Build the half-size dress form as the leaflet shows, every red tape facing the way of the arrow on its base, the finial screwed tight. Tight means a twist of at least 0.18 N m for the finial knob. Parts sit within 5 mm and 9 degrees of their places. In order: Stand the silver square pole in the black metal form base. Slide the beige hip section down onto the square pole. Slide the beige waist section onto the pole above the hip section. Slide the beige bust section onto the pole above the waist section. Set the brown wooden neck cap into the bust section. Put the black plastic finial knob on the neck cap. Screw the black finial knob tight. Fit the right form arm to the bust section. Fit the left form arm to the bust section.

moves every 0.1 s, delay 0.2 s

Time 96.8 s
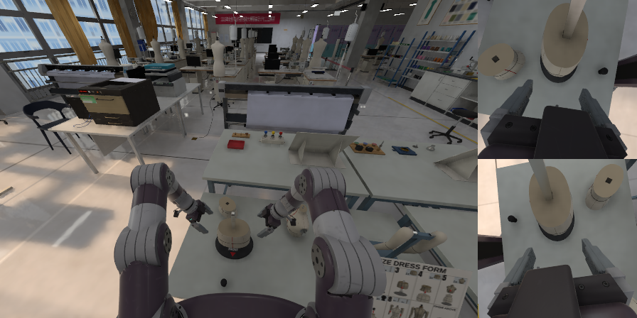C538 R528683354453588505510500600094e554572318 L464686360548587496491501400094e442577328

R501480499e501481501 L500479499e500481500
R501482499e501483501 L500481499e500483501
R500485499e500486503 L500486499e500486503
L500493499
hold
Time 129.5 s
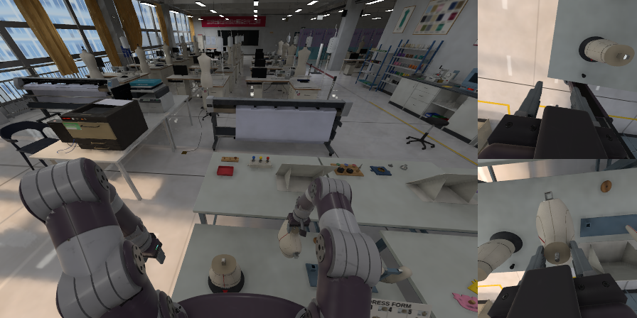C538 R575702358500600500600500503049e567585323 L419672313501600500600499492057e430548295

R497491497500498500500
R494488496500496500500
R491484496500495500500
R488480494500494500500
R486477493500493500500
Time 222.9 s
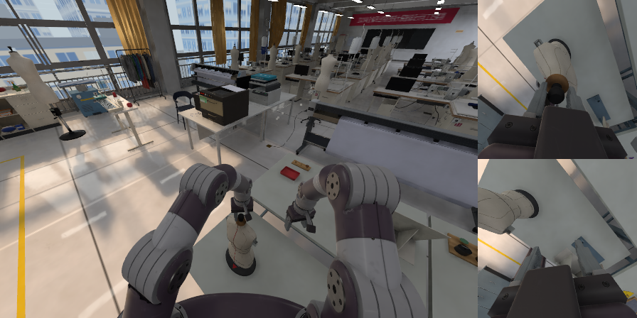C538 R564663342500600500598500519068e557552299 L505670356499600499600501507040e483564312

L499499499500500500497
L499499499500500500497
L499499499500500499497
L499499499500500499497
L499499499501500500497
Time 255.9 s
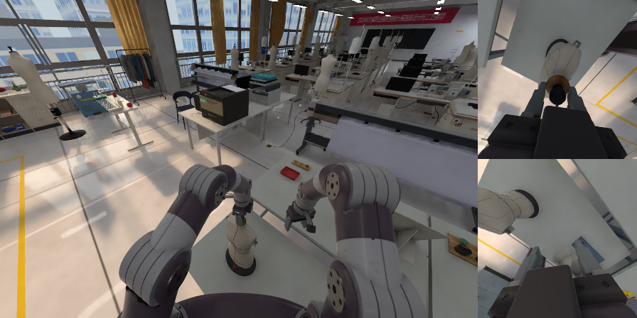C538 R564663342500600500598500519068e557552299 L505670356500600500468500405044e482565311

L499499498500470500500
L499499498500471500500
L499499499500471500500
L500500499500470500500
L500500499500470500500
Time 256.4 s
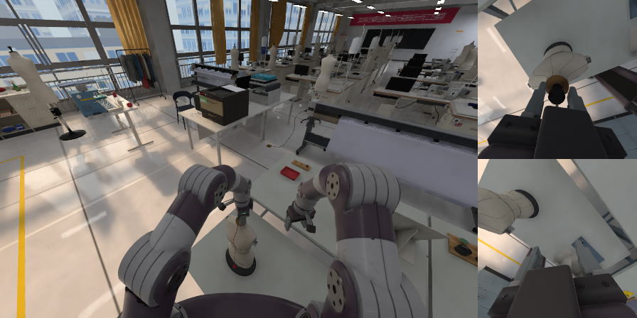C538 R564663342500600500598500519068e557552299 L505670356501600500525500403044e482564311

L499499499500470500500
L499499499500470500500
L499499499500471500500
L499499499500470499500
L499499499500470499500
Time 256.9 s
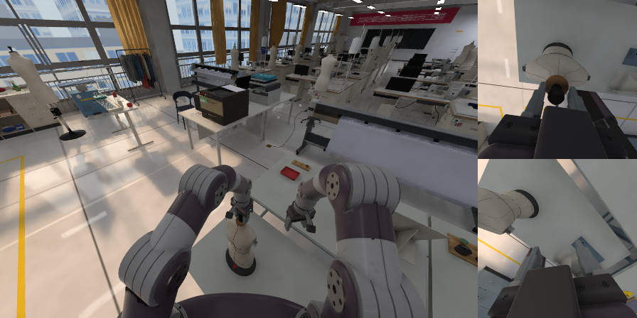C538 R564663342500600500598500519068e557552299 L505670356500600500574500433044e482565311

L498499498500470500500
L499499498500470500500
L499499499500471500500
L499499499500477500500
L499499499500488500500
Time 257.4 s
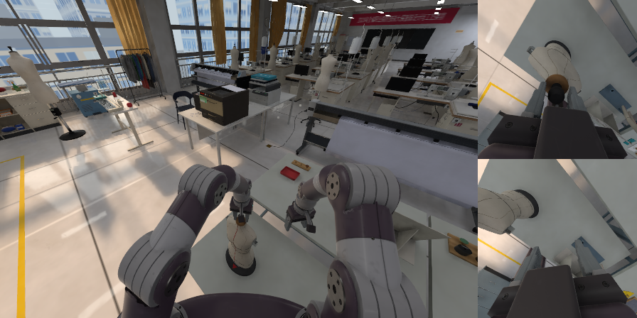C538 R564663342500600500598500519068e557552299 L505670356500600500599500485044e482564311

hold
L500500499
hold
hold
hold
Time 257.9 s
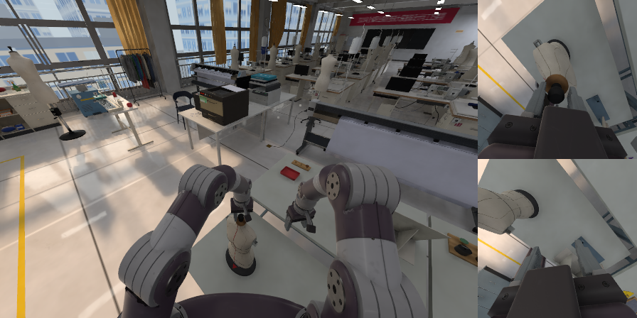C538 R564663342500600500598500519068e557552299 L505670356500600500600500507044e482565311

hold
L499499498500500500497
L499499498500500500497
L499499499500500500497
hold
L499499499500500499497
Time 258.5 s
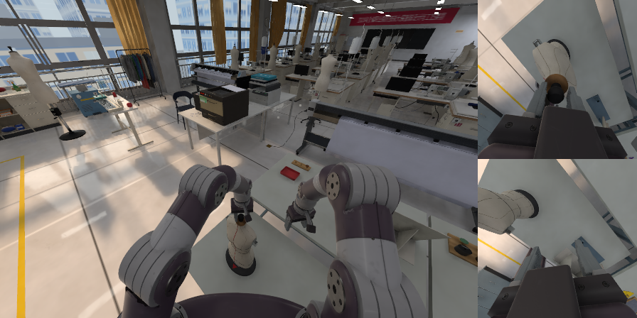C538 R564663342500600500598500519068e557552299 L505670356500600500600500507038e482565311

hold
L499499499500500500497
hold
L499499498500500500497
hold
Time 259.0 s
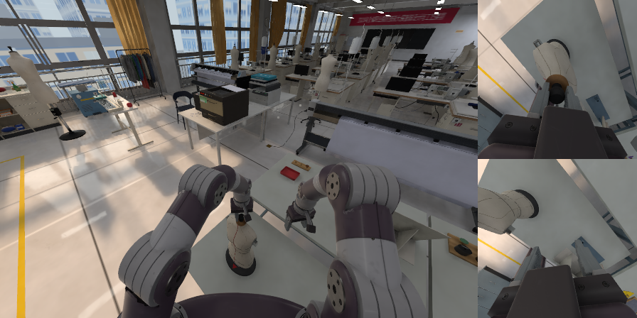C538 R564663342500600500598500519068e557552299 L505670356501600500600499507032e482565311

L500499499500500500497
hold
L499499499501500500497
L499499499501500500497
L499499499500500500497
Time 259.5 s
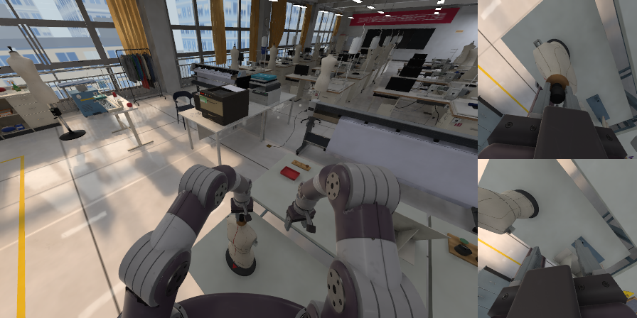C538 R564663342500600500598500519068e557552298 L505670356500600500600500507028e482565311

L499499499500500500497
L499499499500500500497
L499499498500500500497
L499499498500500500497
L499499499500500500497
L499499499500500500497
L499499499500500500497
L499499499500500500497
L499499499500500500497
L500499498500500500497
L500499498500500500497
hold
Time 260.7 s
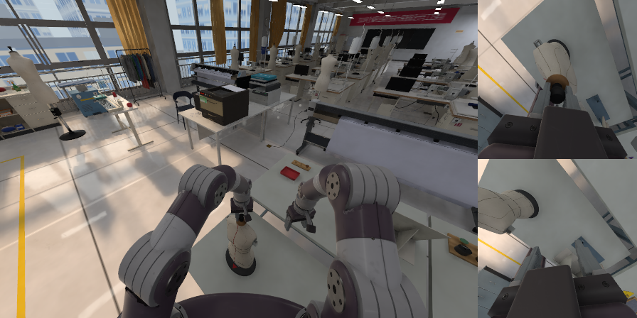C538 R564663342500600500598500519068e557552298 L505670356500600500600500507028e482565311

L499499499
L499499499500500500497
L499499499500500500497
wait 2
L499499499500503500500
L499499498500509500500
L499499498500513500497
L499499499500515500497
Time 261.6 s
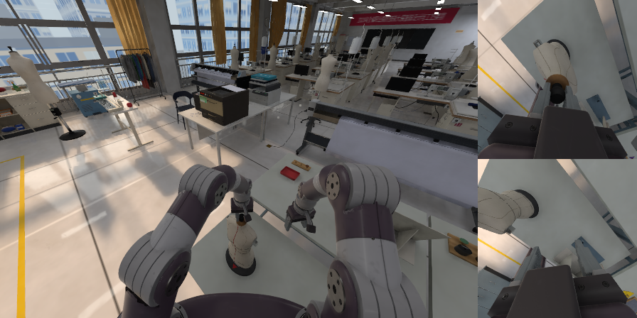C538 R564663342500600500598500519068e557552298 L505670356500600500600500505028e482565311

L499499499500515500497
L499499499500515500497
L499499499500515500497
L499499499500515500497
L499499498500515500497
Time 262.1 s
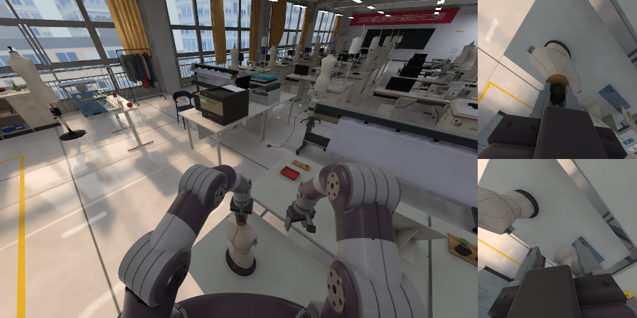C538 R564663342500600500598500519068e557552298 L505670356500600500597500477028e482565311

L499499498501515500497
L500499499501515500500
L500499499500515500500
L499499499500515500500
L499499499500514500500
